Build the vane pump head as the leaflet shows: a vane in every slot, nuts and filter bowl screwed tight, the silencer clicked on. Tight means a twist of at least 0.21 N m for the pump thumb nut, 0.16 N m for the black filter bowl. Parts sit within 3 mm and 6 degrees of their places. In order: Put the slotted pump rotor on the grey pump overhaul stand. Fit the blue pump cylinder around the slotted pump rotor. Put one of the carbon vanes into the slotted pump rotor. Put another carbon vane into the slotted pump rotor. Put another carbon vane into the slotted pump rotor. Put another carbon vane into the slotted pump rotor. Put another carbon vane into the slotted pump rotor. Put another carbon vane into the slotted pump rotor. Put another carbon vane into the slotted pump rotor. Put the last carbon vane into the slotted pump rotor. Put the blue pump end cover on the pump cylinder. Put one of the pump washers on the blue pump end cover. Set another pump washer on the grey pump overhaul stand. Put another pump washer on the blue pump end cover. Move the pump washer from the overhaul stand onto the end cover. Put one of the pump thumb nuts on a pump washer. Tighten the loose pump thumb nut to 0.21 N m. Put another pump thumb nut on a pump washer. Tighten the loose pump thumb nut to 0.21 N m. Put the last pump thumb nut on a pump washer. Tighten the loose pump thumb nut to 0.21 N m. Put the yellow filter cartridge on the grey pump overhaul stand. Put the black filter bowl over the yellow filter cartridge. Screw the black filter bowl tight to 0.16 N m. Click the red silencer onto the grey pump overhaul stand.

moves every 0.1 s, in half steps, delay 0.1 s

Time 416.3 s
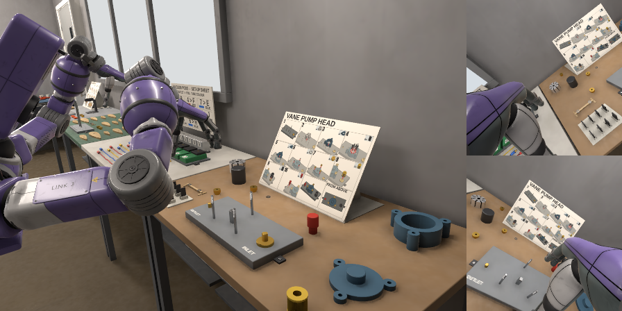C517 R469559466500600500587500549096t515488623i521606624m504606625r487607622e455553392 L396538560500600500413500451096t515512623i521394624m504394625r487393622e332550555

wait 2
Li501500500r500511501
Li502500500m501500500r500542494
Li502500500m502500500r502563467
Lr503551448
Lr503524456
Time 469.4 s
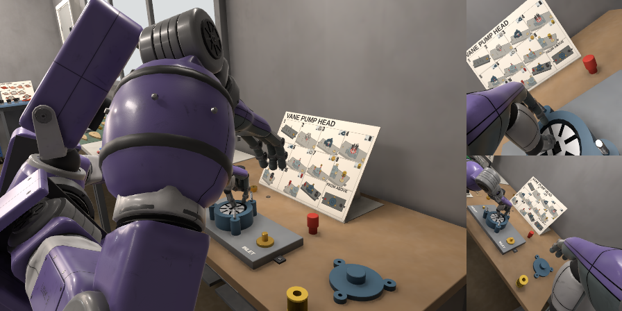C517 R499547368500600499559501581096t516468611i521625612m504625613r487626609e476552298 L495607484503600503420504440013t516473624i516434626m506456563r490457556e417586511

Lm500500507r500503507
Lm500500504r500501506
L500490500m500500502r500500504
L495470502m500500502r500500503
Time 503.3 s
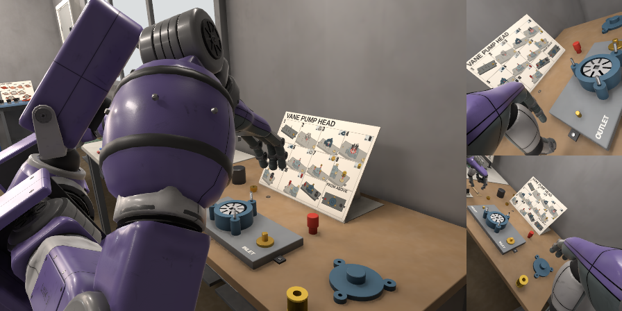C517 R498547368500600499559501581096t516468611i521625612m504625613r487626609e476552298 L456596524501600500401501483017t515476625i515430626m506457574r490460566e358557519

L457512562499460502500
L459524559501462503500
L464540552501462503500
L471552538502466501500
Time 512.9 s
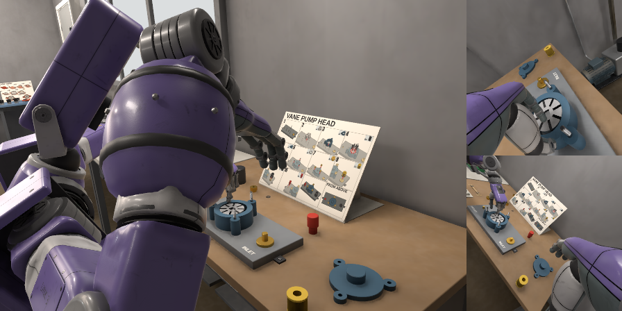C517 R499547368500600499559501581096t516468611i521625612m504625613r487626609e476552298 L482604491500600502432499573018t515476624i515430626m506456573r490459566e395554522

L459496559500462500500
L458500561500460500500
L457502558500462500500
L455502557500462500500
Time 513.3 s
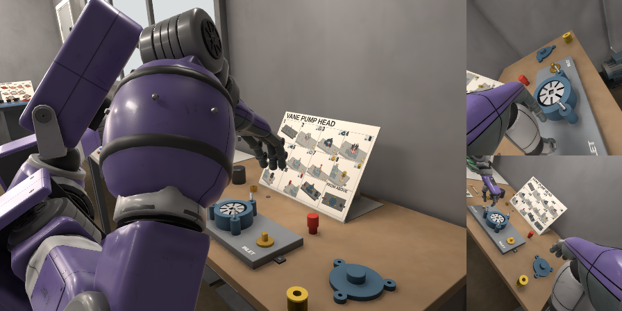C517 R499547368500600499559501581096t516468611i521625612m504625613r487626609e476552298 L473603503500600501414499551018t515476624i515430626m506456574r490459566e381555523

L455500557500462500500
L455500557500460500500
L458500554500462500500
L458500554500462500500
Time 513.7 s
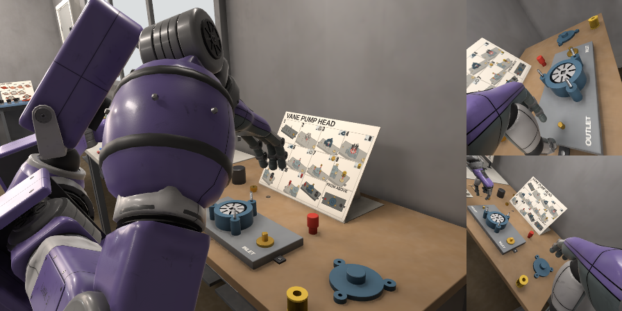C517 R498547368500600499559501581096t516468611i521625612m504625613r487626609e476552298 L464603515500600501403500525018t515476624i515430626m506456574r490459566e368557521

L459500552500460500500
L459502552500460500500
L461502553500462500500
L460502555500462500500
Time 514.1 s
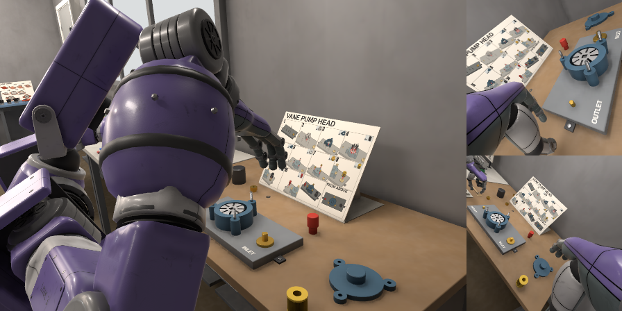C517 R499547368500600499559501581096t516468611i521625612m504625613r487626609e476552298 L456604526500600500400500497018t515476624i515430626m506456574r490459566e358559519

L461502553500462500500
L458502554500462500500
L456502553500462500500
L456504553500460500500
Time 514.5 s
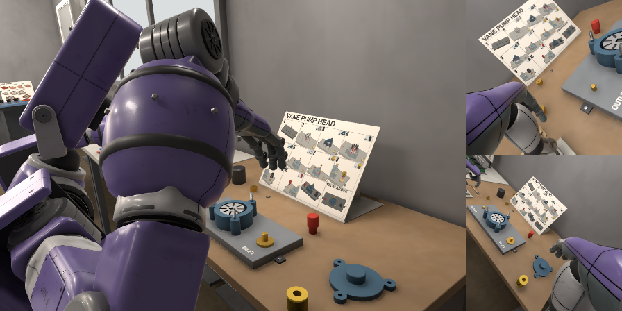C517 R499547368500600499559501581096t516468611i521625612m504625613r487626609e476552298 L447604537500600500405500469018t515476624i515430626m506456574r490459566e351560516

L457510552500462500500
L464520546502466501500
L474532531502474501500
L485530515500484500500
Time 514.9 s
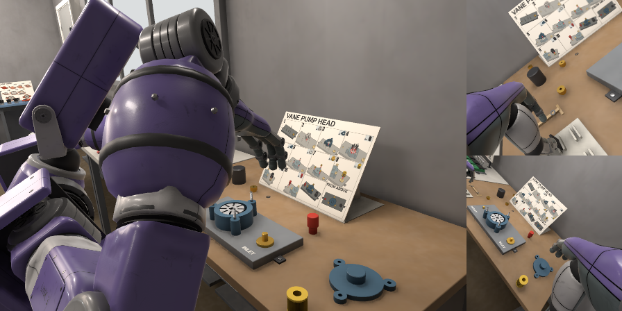C517 R498547368500600499559501581096t516468611i521625612m504625613r487626609e476552298 L439608547500600500415500447018t515476624i515430626m506456574r490459566e346561514

L494516504500492500500
hold
hold
L500500500
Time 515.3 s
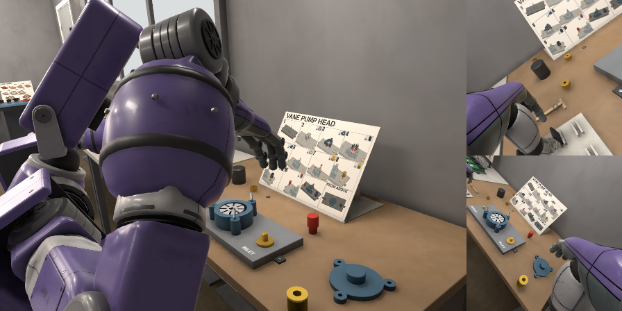C517 R499547368500600499559501581096t516468611i521625612m504625613r487626609e476552298 L439610547500600500417500444018t515476624i515430626m506456574r490459566e346562513

L500508500
L502522501499500502500
L503528499
L503526499
L500516500
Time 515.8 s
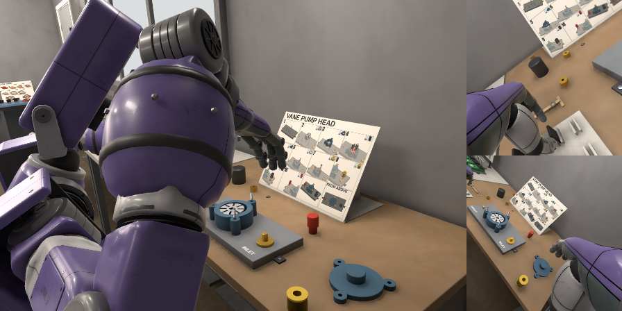C517 R499547368500600499559501581096t516468611i521625612m504625613r487626609e476552298 L439614547499600500417499444018t515476624i515430626m506456574r490459566e347562514

hold
hold
hold
Lt500495500i500506500
hold
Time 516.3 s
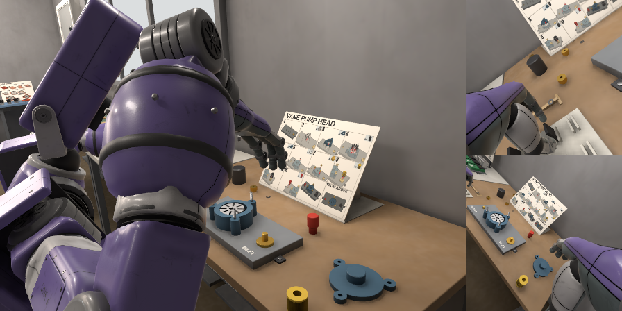C517 R499547368500600499559501581096t516468611i521625612m504625613r487626609e476552298 L439616547499600500417499444018t515476624i515430626m506456574r490459566e347562514

Li500506500
Lt499496500i500506500
Lt499496500i500506500
Lt500496500i501506500
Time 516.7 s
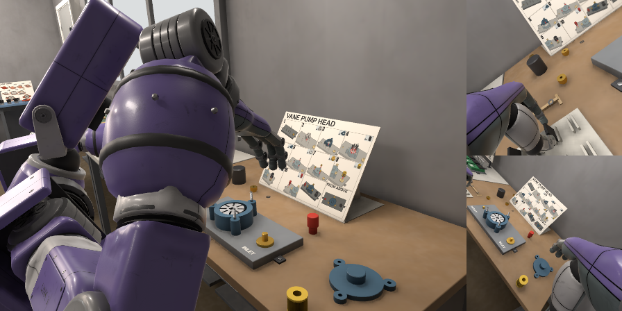C517 R499547368500600499559501581096t516468611i521625612m504625613r487626609e476552298 L439616547499600500417499444008t515470624i515438626m506456574r490459566e347562514

Lt501498499i501504499
Lt501492498i501509497m500500498r500500498
Lt501487496i502513495m500500497r500500497
Lt501485495i502514495m500500497
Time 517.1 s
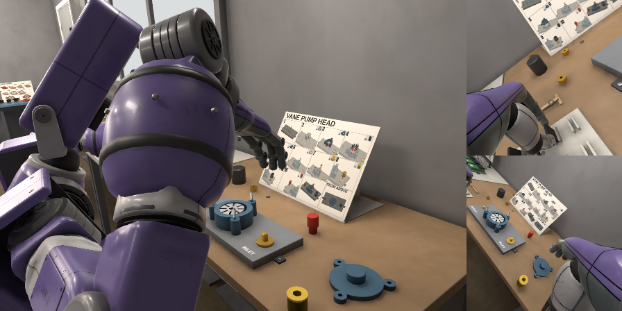C517 R499547368500600499559501581096t516468611i521625612m504625613r487626609e476552298 L439616547499600500417499444007t515470624i516440626m506456573r490459565e347562514

Lt501484495i502514495m500500497r500500497
Lm500500497r500500497
L501490498t502485496m500500497
L501474498m500500497r500500497
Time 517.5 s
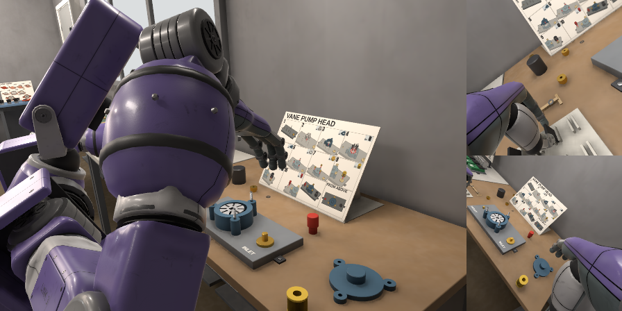C517 R499547368500600499559501581096t516468611i521625612m504625613r487626609e476552298 L439616547499600500417499444006t515469624i516441625m506456570r490459561e347562514

L499456497500498500500
L500440496500492500500m500500497r500499497
L507426488500486500500
L517416475500482500500m500500497r500499498
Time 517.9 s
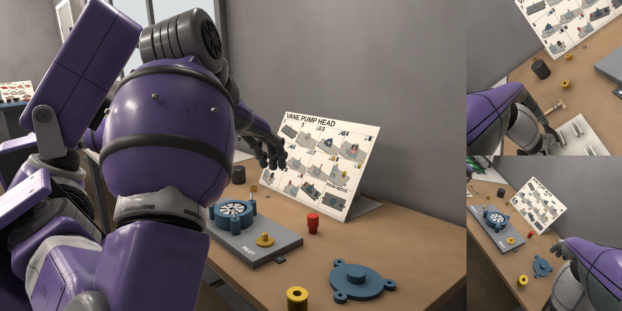C517 R498547368500600499559501581096t516468611i521625612m504625613r487626609e476552298 L439605546500600500420499441006t515469624i516441625m506456567r490459558e347561514

L528416458500480500500
L539426442500478500500m500500497r500499499
L549442429499478502500
L556460417499478502500
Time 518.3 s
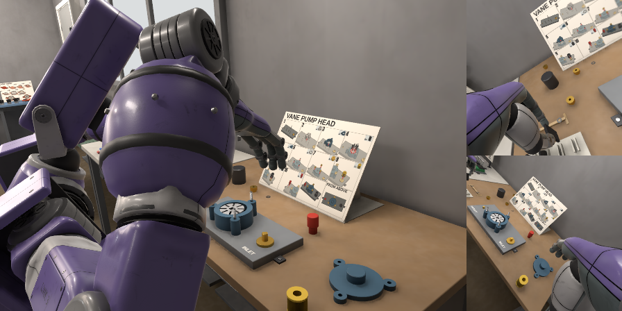C517 R498547368500600499559501581096t516468611i521625612m504625613r487626609e476552298 L445589536500600500429500429006t515469624i516441625m506456563r490458556e356558518

L562478413500478500500e584470522
L564490412500478500500e598466519
L563496416500478500500e608468512
L562502413499478502500e614472506
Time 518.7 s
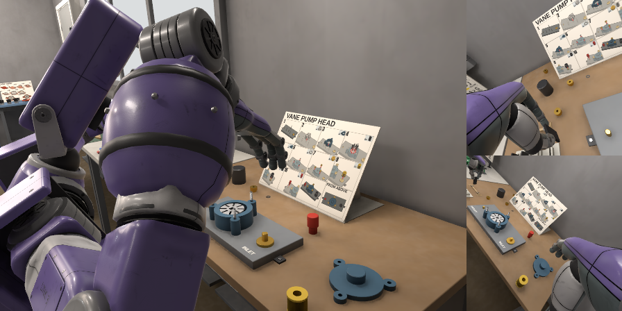C517 R498547368500600499559501581096t516468611i521625612m504625613r487626609e476552298 L458584518500600500442500419006t515469624i516441625m506456563r490457556e376551522

R500500500 L560500412500478500500e616470496
L560502412500478500500e620474487
L560504412500478500500e622464472
L563506409497478501500e616446459
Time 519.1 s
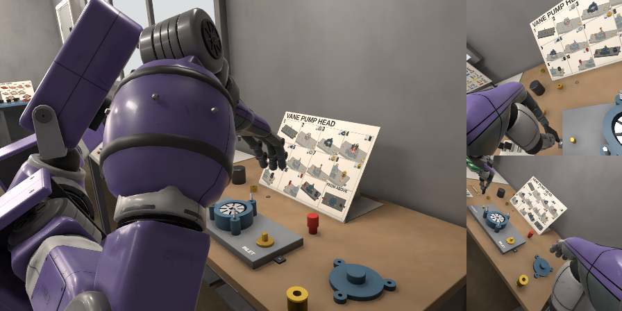C517 R498547368500600499559501581096t516468611i521625612m504625613r487626609e476552298 L471585500500600500456500410006t515469624i516441625m506456563r490457556e401545519

L560506412498480499500e604436446
L557510413500478500500e600438435
L550520421500478500500e591452431
L546534430500480500500e580474438
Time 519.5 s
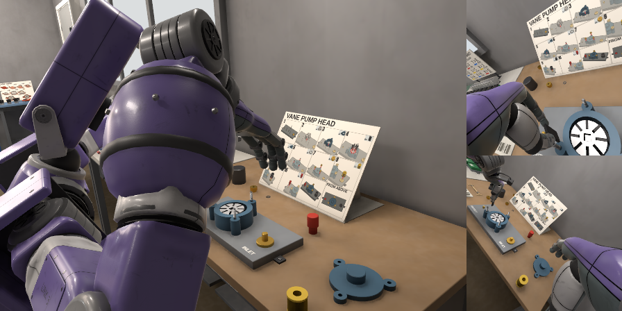C517 R498547368500600499559501581096t516468611i521625612m504625613r487626609e476552298 L483587481499600500471500404006t515469624i516441625m506456563r490457556e423533506

L534546449500484500500e562488448
L517550475500490500500e536498469
L505538493499494497500e515506491
L500520500
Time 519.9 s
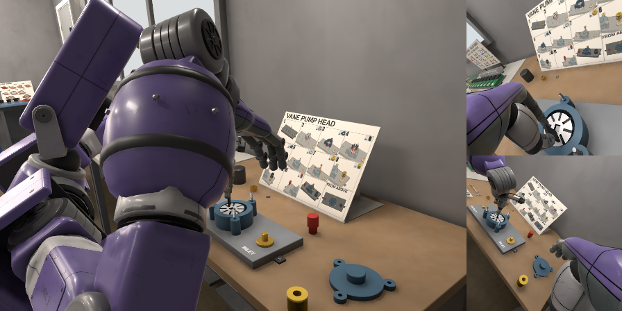C517 R499547368500600499559501581096t516468611i521625612m504625613r487626609e476552298 L489596472499600500481500402006t515469624i516441625m506456563r490457556e432532499

L499506502
hold
hold
L499502502499500502500
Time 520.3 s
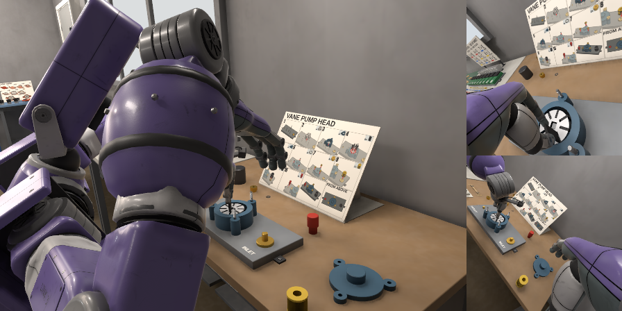C517 R499547368500600499559501581096t516468611i521625612m504625613r487626609e476552298 L489598472500600499482499402006t515469624i516441625m506456563r490457556e432532499

L500506504500498504500
L500508504
L501508503
L501506503
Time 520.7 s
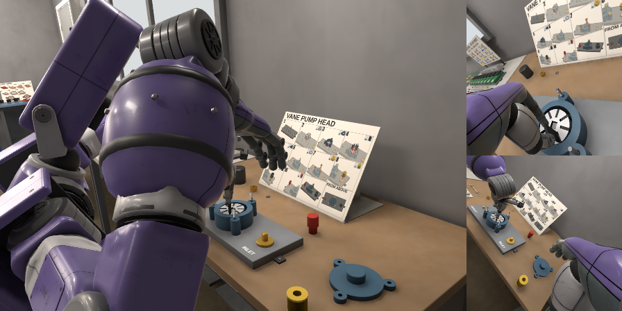C517 R499547368500600499559501581096t516468611i521625612m504625613r487626609e476552298 L489599473498600500483499402006t515469624i516441625m506456563r490457556e433533499

L502506501
L502506501
L501508503
L499510502
